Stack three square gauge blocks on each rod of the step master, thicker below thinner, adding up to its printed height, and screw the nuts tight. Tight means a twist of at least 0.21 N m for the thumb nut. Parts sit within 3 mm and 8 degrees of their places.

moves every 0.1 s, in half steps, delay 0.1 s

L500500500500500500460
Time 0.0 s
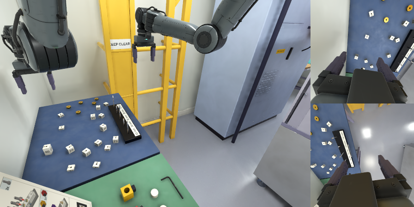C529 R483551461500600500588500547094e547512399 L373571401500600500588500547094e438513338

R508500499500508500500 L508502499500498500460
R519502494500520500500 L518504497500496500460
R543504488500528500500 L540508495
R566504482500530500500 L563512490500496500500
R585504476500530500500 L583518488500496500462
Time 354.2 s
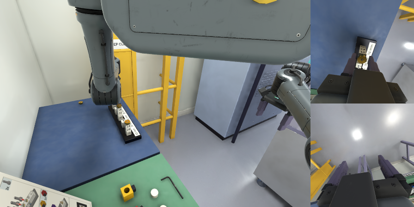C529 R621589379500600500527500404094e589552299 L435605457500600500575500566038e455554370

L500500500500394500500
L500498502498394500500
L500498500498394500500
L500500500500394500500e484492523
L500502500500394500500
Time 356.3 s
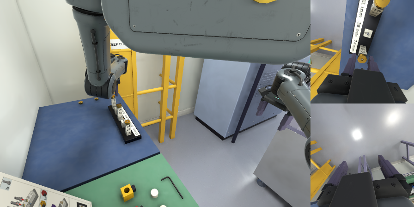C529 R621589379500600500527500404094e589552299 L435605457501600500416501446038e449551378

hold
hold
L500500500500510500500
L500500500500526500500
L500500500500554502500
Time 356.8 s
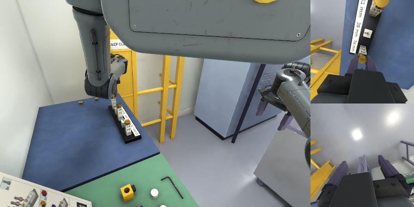C529 R621589379500600500527500404094e589552299 L435605457501600500413500451026e449551378

L500500500500584502500
L500500500500600500500
L500500500500606500500
L500500500500606500500
L500500500500606500500
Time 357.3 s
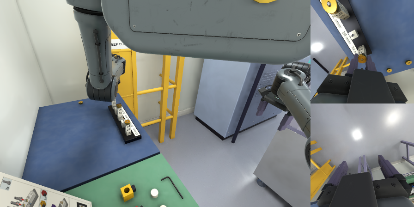C529 R621589379500600500527500404094e589552299 L435605457500600500406500535026e452553373

L498500500500606500500
L498500500500608500500
L498500500500608500500
L498500500500606500500
L498500500500606500500
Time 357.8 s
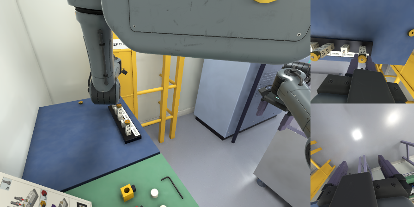C529 R621589379500600500527500404094e589552299 L435605457500600500483500599026e456554370

L498500500500606500500
L498500502500606500500
L498500502500606500500
L498500502500606500500
L498500502500606500500
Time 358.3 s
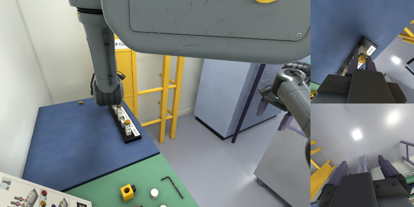C529 R621589379500600500527500404094e589552299 L435605457500600500576500565026e459554370

L498500502500606500500
L498500502500606500500
L498500502500606500500
L500500502500606500500
L500500502500606500500
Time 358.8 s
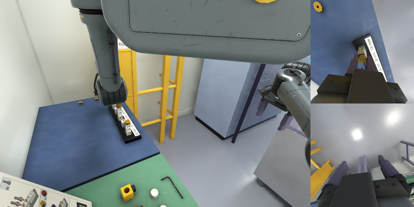C529 R621589379500600500527500404094e589552299 L435605457500600500595500468026e461554372

L500502502500606500500
L500502502500606500500e504492530
L500502502500606500500
L500502502500606500500
L500502502500608500500
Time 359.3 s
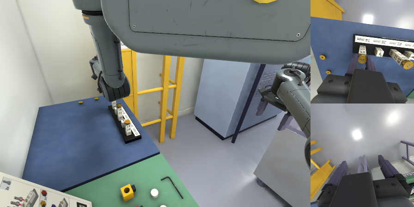C529 R621589379500600500527500404094e589552299 L435605457500600500521500402026e462552379

L500502500500608500500e498496513
L500502500500606500500e498498502
L500502500500606500500e498500500
L500502500500606500500e498500498
L500502500500606500500e498500498
